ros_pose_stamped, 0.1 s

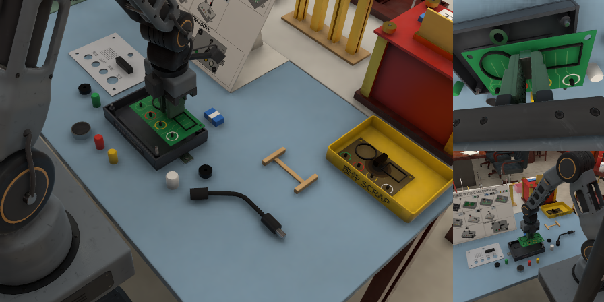R 426 131 78, 0 -1 -100, 1 -100 1, 11. Base. Camera 10 -482 787, 45 48 -75, 76 -65 4
pose: {position: {x: 0.4260, y: 0.1306, z: 0.0776}, orientation: {x: 1.000, y: 0.004, z: 0.002, w: 0.003}}
gripper: {position: 0.0109}
base: {forward: 0.0000, left: 0.0000, turn_left: 0.000}

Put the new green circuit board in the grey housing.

pose: {position: {x: 0.4101, y: 0.1575, z: 0.0666}, orientation: {x: 1.000, y: 0.004, z: 0.001, w: 0.000}}
gripper: {position: 0.0000}
base: {forward: 0.0002, left: 0.0000, turn_left: 0.000}
